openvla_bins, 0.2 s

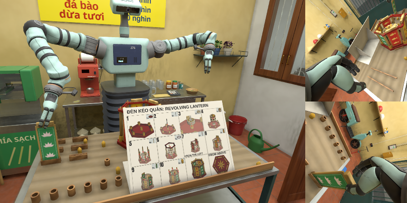R -410 83 686, -38 92 15, 32 28 -91, 32, tips 13 17 104, 18 61 105, 3 61 106. L 305 -177 1029, -3 94 33, 12 -32 94, 29, tips 12 -19 104, 17 -60 106, 3 -60 105. Base. Camera 510, 3 -94 -33

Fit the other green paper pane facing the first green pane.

128 128 128 128 128 128 74 128 128 128 128 128 128 128 127 128 128 128 128 128 128 128 92 128 128 128 128 128 128 128 128 128 128 128 128
